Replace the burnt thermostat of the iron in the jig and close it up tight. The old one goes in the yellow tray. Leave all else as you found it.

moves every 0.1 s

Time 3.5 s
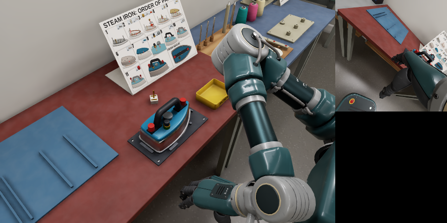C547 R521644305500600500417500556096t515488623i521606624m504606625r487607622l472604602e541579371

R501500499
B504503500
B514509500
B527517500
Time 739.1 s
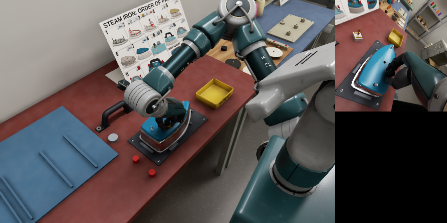C547 R500654382500600501565500576015t515528624i524558626m506559625r490543556l478542551e543576407

R500500499500481500500
R500500499500481500500
R500500498500482500500
R500500499500483501500
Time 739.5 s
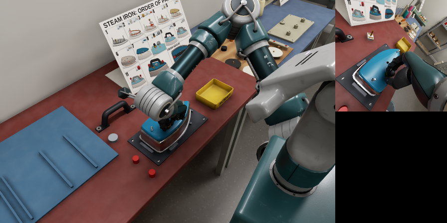C547 R500653382500600500542500591015t515528624i524558626m506559626r490543556l478542551e546576409

R500500499500489501500
hold
hold
Rt501509498i498493498m500498499
Rt500503499i499497499m500499499
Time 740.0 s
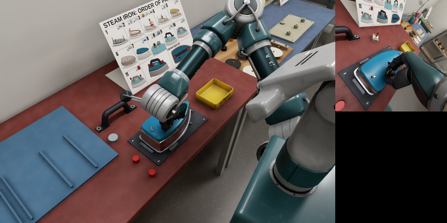C547 R500653383499600500533500594017t515527624i524559626m506559626r490543556l478542551e548576409

Rt500499500i500501500m500501500
Rt500499500i500501500m500501500
Rt500498500i500502500m500502500
Rt500498500i500502500m500503500
Rt500495500i500507500m500507500r500499501l500499501
Rt500496500i500509500m500508500r500499502l500500503
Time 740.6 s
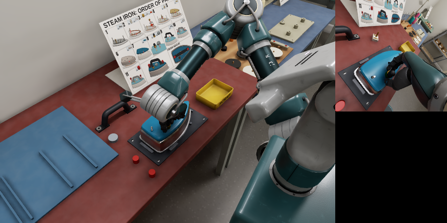C547 R500654383499600500533500594027t515523625i524564626m506565626r490543556l478541552e548576409

Rt500499500r500498506l500498505
Rt500502500r500499504l500499503
Ri500500499r500497504l501498504
Rr500498504
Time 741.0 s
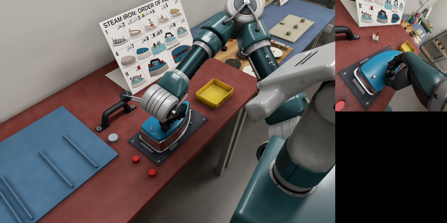C547 R500654383499600500533500594030t515524625i524569625m506569626r490540562l479539557e548576409

R500499498500501500500t500501500l501499503
R500500498500508500500
R501500499500515500500r500501501
R501500499500518499500r500501501l500500501e493499496
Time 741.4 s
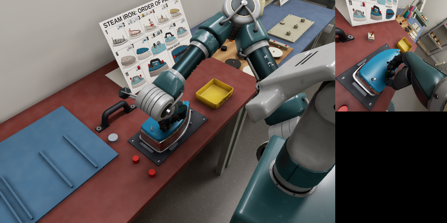C547 R500654383499600500546500589029t515525625i524569625m506569626r490540565l479539559e546576409

R500499498500518499500r500501501
R500499498501519500500
R501500498501519500500
R501500499500518500500
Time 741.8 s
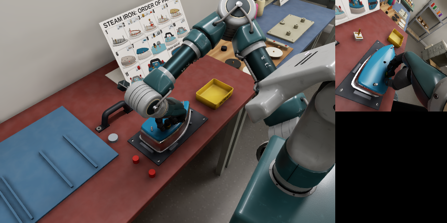C547 R500654382500600501569499572029t515525625i524569625m506569626r490540566l479539560e543576407

R500500499500518500500
R500500498500518500500
R500500498500518500500
R500499498500519500500e499500500
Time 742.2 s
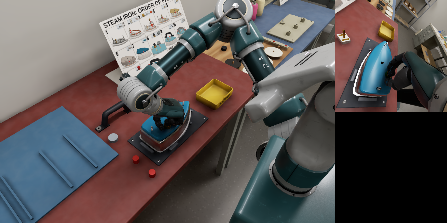C547 R500654382500600501586500550029t515525625i524569625m506569626r490540566l479539560e542577407

R500499499500519500500
R500500498500518500500
R500500498500518500500
R500499499500518500500
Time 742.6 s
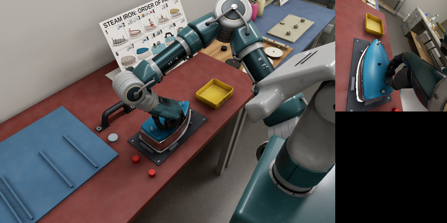C547 R500654382500600501597499524029t515525625i524569625m506569626r490540566l479539560e542578408

R501499499500518500500
R501500499500518500500
R501500499500519500500e504501502
R500500498500519500500
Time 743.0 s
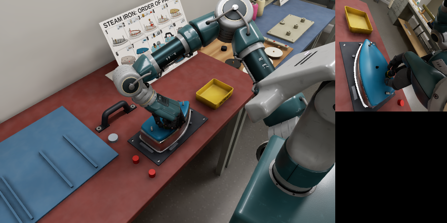C547 R500654382501600501600499496029t515525625i524569625m506569626r490540566l479539560e543579409

R500499498500518500500
R500499498500518500500
R500500499500518500500
R500500499500518500500
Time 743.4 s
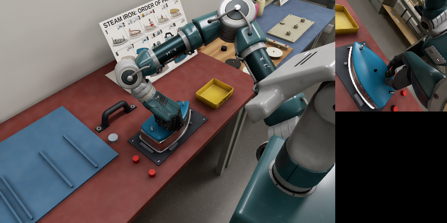C547 R500654382501600501595499469029t515525625i524569625m506569626r490540566l479539560e545579410

R500500498500518501500
R500500498500519501500
R501499499500519500500e509499504
R501499499500518500500
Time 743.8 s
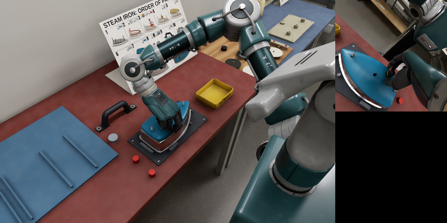C547 R500654382501600500583500444029t515525625i524569625m506569626r490540566l479539560e549580412

R500499499500518500500e512507508
R500500499500518500500e513513510
R500500499500517500500
R500499498500511500500
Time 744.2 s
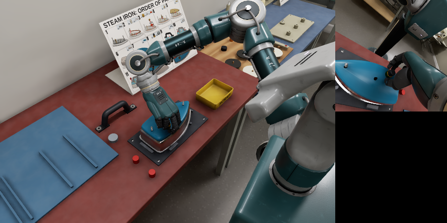C547 R500654382501600500566499425029t515525625i524569625m506569626r490540566l479539560e554583415

hold
hold
hold
R501500499t500503500i500498501m500497500
Rt500505500i500496500m500494500
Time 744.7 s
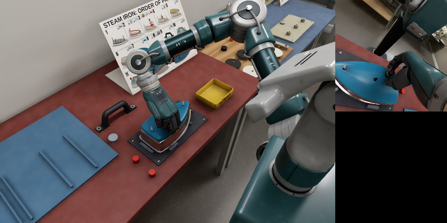C547 R500654382501600500565499424028t515525625i524568625m506569626r490540566l479539560e555583415

Rt500505500i500495500
Rt500505500i500494500m500494500
Rt500500499i500495500m500494500
Rt500499500i500494500m500494500
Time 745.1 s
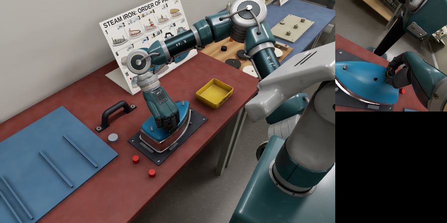C547 R500654382501600500565499424018t515529625i524562626m506561626r490540566l479539560e555583415

Rm500499500
Rt500507499i499498499m500498498
Rt501512497i499498498m500497497r500500498l500500498
Rm500497498r500500497l501500497
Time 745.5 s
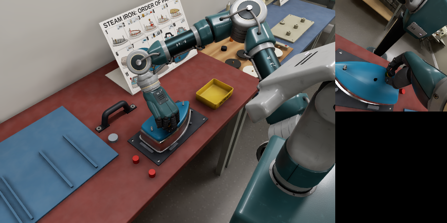C547 R500654382501600500565499424016t515529624i524560625m506560625r490540565l479539559e555583415

Ri499496499m500496499r500500497
Rt501508498r500500497l501501497
Rr500500497
Rr500500497l500500498
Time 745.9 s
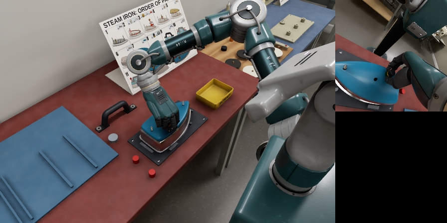C547 R500654382501600500565499424015t515530624i524560626m506560626r490540561l479540555e555583415

R500499499500499500500m500496498r500500497l500500498
R500499499500492500500
R501500499500485500500
R501500499500482500500t500509498r500501498l500501498
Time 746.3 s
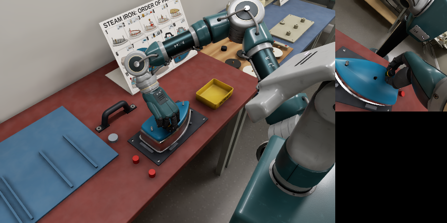C547 R500654382501600500573499432015t516530624i524560626m506560625r490540559l479540553e553583415

R500500499500482500500
R500499498501482500500
R501499498501481500500r499501499l500501499
R501499499500481500500
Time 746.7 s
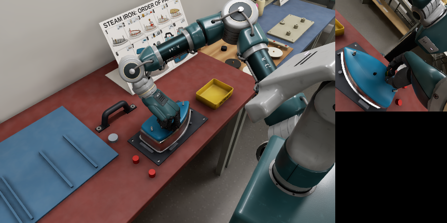C547 R500654382501600500589499455015t516530624i524560626m506560625r490541557l479541552e548583413

R501499499500482500500
R501500499500482500500r500502499
R501499499500481500500
R501499499500481500500e493496495
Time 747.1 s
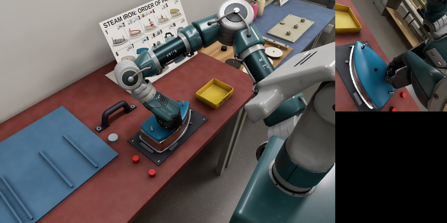C547 R500654382501600500598499481015t516530624i523560626m506560625r490543556l478542551e545583412

R500500499501482500500
R500500499501482500500
R500500499500482500500
R500500499500482500500
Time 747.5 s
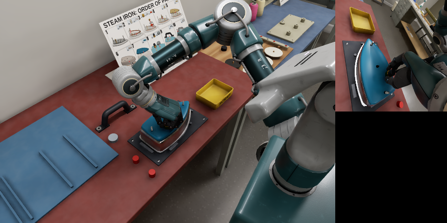C547 R500654382501600500600499509015t516530624i523560626m506560625r490543556l478542551e543582410

R501499499500481500500t499510498
R501499499500481500500t499510497
R500499498500482500500e498491494
R500500498501482500500t500512496i500495498m500495498e498485490
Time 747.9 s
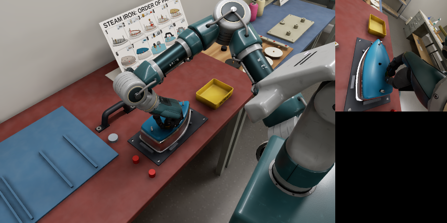C547 R500654382500600500593500536015t515530624i523560626m506560625r490543556l478542551e542580409

R501500498501482500500
R501499499500482500500t500511497
R500499500500481500500e503497500
R501499499500481500500t499512497
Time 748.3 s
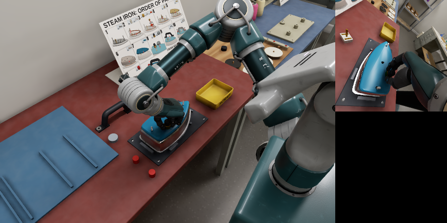C547 R500654382500600500580499561015t515530624i524559625m506559625r490543556l478542551e542577407

R501499499500482501500
R501499499500482501500
R500499499500482500500
R500500499500482500500
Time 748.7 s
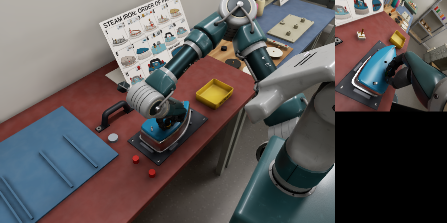C547 R500654382500600500560500580014t515530624i524559625m506559625r490543556l478542551e544576408

R500500499500482500500
R500499499501482500500e507497502
R500499499501483500500
R501499499500489500500
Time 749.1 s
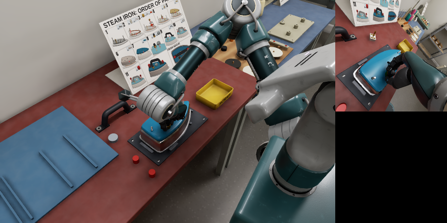C547 R500654382500600501536499593014t515530624i524559625m506559625r490543556l478542551e547576409

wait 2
Rt500509498i499497499m500497499
Rt500503500i500499500m500499500
Rt500499500i500501500m500501500
Rt500499500i500501500m500501500
R500500499t500499500i500502500m500502500
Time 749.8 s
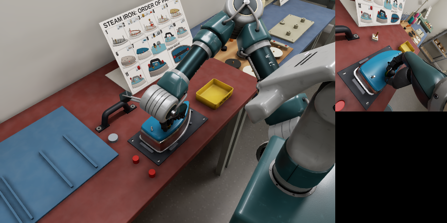C547 R500654382500600500533500594018t515528625i525561625m506561625r490543556l478542551e548576409

Rt500498500i500503500m500503500
Rt500495499i500507500m500507500r500499501l500499501
Rm500507500r500499502l501498503
Rt500498500i499504500r500498506l500498505
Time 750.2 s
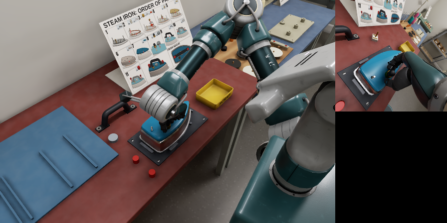C547 R500654383500600500533500594029t515523624i525567625m506568625r490542558l479540553e547576409

Rt500501500i499502500r500499504l500499503
Rr500499506l500500502
Rr500499505l501500502
R500500498500501500500r500499503
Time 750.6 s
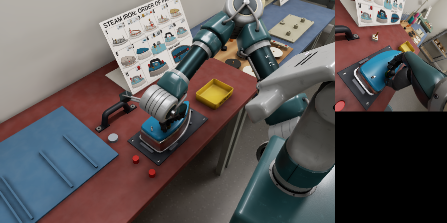C547 R500654382500600500534500594029t515525624i524569625m506569625r490540565l479539557e547576409

R500500498500507500500r500500502l500500502
R500499499500515500500l500500502
R500499499501518500500
R501500498501518500500
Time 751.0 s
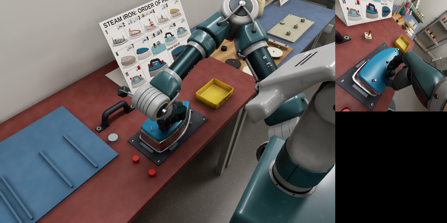C547 R500654382500600501553499585029t515525624i524569625m506569625r490540566l479539559e545576408

R501500498500519500500l500500501
R500499499500519500500e496500498
R500500499500518500500
R500500498500518500500
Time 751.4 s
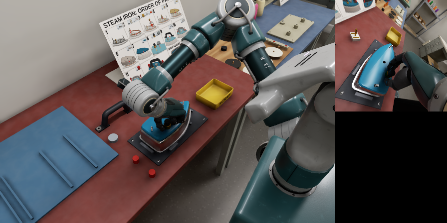C547 R500654382500600501574499567029t515525624i524569625m506569625r490540566l479539560e543577407

R500500498500518500500
R501499499500518500500
R501499499500518500500
R500500499500519500500
